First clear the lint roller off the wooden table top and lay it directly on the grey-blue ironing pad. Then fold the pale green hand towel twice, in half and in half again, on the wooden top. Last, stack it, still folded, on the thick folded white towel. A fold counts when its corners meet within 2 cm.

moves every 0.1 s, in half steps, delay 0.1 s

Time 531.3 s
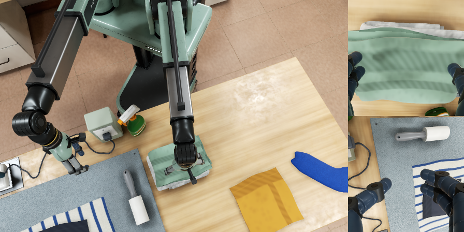C570 R420710290522595479530473408040t500471646i512528646m488528646e408658328 L505750291500600500406500465120t500569646i512432647m488432647e503690316

L498528501
L498526501
L498518501
hold
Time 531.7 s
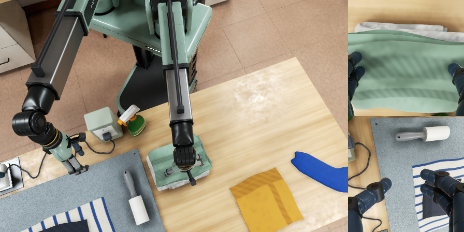C570 R420710290522595479529473408040t500471646i512528646m488528646e408658328 L505755290500600501406500465120t500569646i512432647m488432647e503694315

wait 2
Lt500500499
L500500500498500501500i500501500m500500499
L501502502
hold
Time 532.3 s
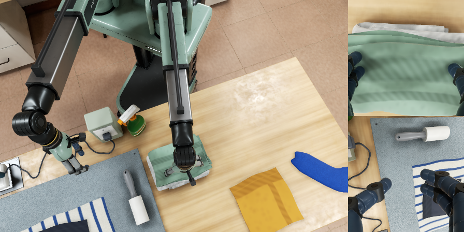C570 R420710290522595479530473408040t500471646i512528646m488528646e408658328 L505756290500600500406500465120t500569645i512432646m488432646e503695315

L503502503
hold
L505502502t500499501
L505502502t500498501m500499501
